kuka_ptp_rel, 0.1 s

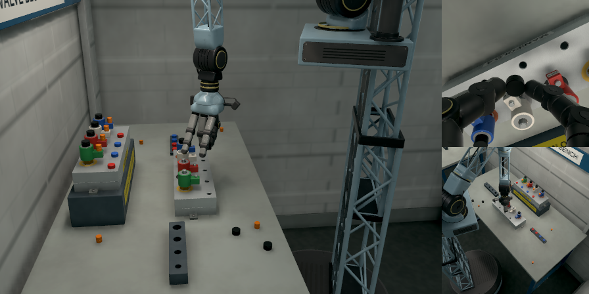R joints -30 52 -3 132 -41 -8 -13, 447 207 156, 1 6 -100, 16 99 6, 20, tips 0 -23 175, 30 111 168, 0 20 178, -30 113 167. Torso joints 828. Base. Camera 123 1445 684, 20 -90 -39, -97 -23 1

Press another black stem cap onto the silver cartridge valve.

PTP_REL {A1 2.17, A2 -0.54, A3 1.90, A4 -1.68, A5 1.09, A6 2.62, A7 1.73}
GRIP(5.5)
